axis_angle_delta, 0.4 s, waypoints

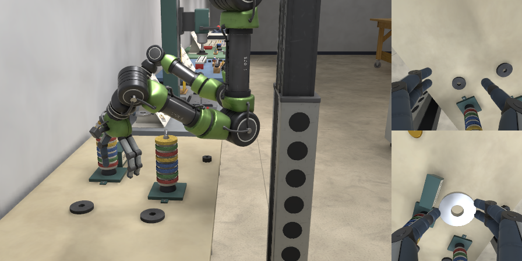R 455 -277 211, 0 -1 -100, -89 -46 0, 59, tips 0 -38 145, 12 38 146, -12 39 146. L 381 356 222, 0 -1 -100, 84 -55 0, 90, tips 0 54 145, 12 -53 146, -12 -53 147. Base. Camera 82 1358 631, 9 -95 -29, -100 -9 -1

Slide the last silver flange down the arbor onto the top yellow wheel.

right position: -7.4 15.5 4.8; rotation: 0.02 0.00 1.00 29.8; gripper: 4.4; thumb: 0.0 1.8 -0.4; index: 0.0 -1.6 -0.3; middle: 0.0 -1.7 -0.3
left position: 0.0 0.0 0.0; gripper: 8.9; thumb: 0.0 0.0 0.0; index: 0.0 0.0 0.0; middle: 0.0 0.0 0.0
base: 0.0 0.0 0.0
